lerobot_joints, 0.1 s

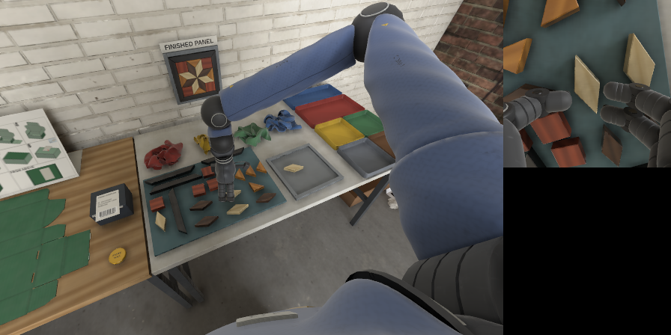R joints 98 29 -116 117 -67 -4 13, 629 -96 847, 0 0 -100, -95 30 0, 34, tips 0 -29 159, 15 28 161, -15 27 161. Torso joints 722. Camera 133 -29 1535, 63 -21 -74, -31 -95 0
{"j1.pos": 97.7, "j2.pos": 29.3, "j3.pos": -116.5, "j4.pos": 117.1, "j5.pos": -67.0, "j6.pos": -4.0, "j7.pos": 12.9, "grip.pos": 23, "thumb_x.pos": 0.0, "thumb_y.pos": -29.3, "thumb_z.pos": 159.0, "index_x.pos": 15.2, "index_y.pos": 27.9, "index_z.pos": 160.6, "middle_x.pos": -15.2, "middle_y.pos": 27.2, "middle_z.pos": 160.5, "t1.pos": 721.6}

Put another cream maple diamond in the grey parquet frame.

{"j1.pos": 97.4, "j2.pos": 29.3, "j3.pos": -116.5, "j4.pos": 117.0, "j5.pos": -66.8, "j6.pos": -4.3, "j7.pos": 12.8, "grip.pos": 23, "thumb_x.pos": 0.0, "thumb_y.pos": -29.5, "thumb_z.pos": 159.0, "index_x.pos": 15.2, "index_y.pos": 28.4, "index_z.pos": 160.5, "middle_x.pos": -15.2, "middle_y.pos": 27.1, "middle_z.pos": 160.6, "t1.pos": 721.7}
